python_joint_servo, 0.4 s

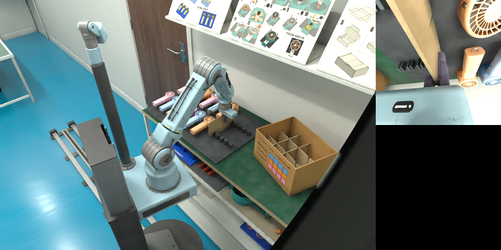R joints -9 41 20 105 -33 43 18, 526 197 76, 0 0 -100, -21 98 0, 2. Torso joints 530. Base. Camera -178 -881 1085, 31 71 -63, 89 -46 -7
arm.servo_j([-0.156, 0.715, 0.346, 1.839, -0.573, 0.755, 0.316])
arm.gripper.move(0.002)
torso.move(0.530)
base.move(0.000, 0.000, 0.000)

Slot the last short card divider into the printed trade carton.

arm.servo_j([-0.140, 0.665, 0.369, 1.823, -0.561, 0.830, 0.266])
arm.gripper.move(0.000)
